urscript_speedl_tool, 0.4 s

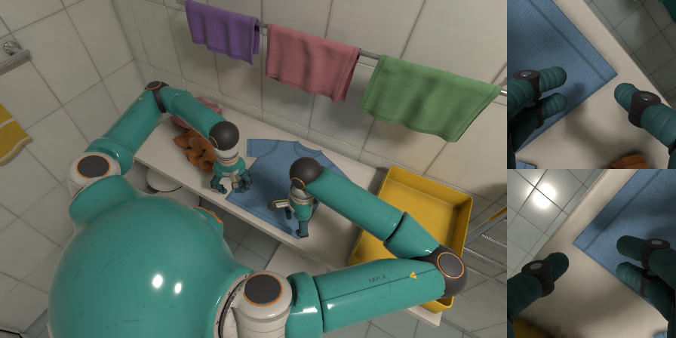R 102 740 372, 0 100 -1, -22 1 98, 36, tips 0 -26 144, 12 27 146, -12 27 146. L -82 741 494, 0 100 0, -97 0 -22, 36, tips 0 27 145, 12 -27 146, -12 -27 146. Base. Camera 1667, -2 79 61, 100 2 0

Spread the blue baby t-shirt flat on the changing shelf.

speedl(in_tool([-0.004, 0.003, 0.013, 0.00, 0.00, 0.00]), a=5) # right
rq_move(170) # right
set_thumb([0.000, 0.000, 0.000]) # right
set_index([0.000, 0.000, 0.000]) # right
set_middle([0.000, 0.000, 0.000]) # right
speedl(in_tool([-0.001, -0.002, 0.013, 0.00, 0.00, 0.01]), a=5) # left
rq_move(169) # left
set_thumb([0.000, 0.000, 0.000]) # left
set_index([0.000, 0.000, 0.000]) # left
set_middle([0.000, 0.000, 0.000]) # left
set_base([0.000, 0.000, 0.000])
